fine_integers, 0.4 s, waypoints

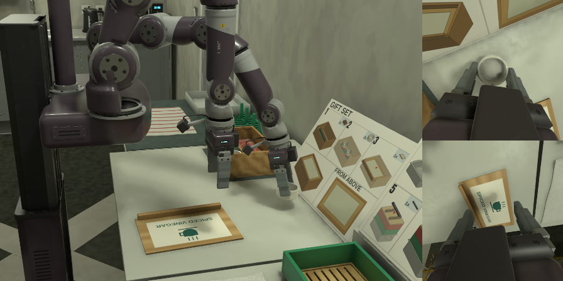R 300 -206 1010, 0 0 -100, 0 -100 0, 85. L 528 -119 915, 23 -14 -96, -51 -86 1, 61. Base. Camera 29 -1201 1486, 23 91 -35, 97 -24 2
30026,-20592,100972,-31383,78,-43,8495,52825,-11941,91497,29315,-7955,3989,6103,0,0,0

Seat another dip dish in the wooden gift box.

30005,-20509,101001,-31399,78,-52,8494,49909,3255,97811,30349,-2848,3993,5117,14,9,0
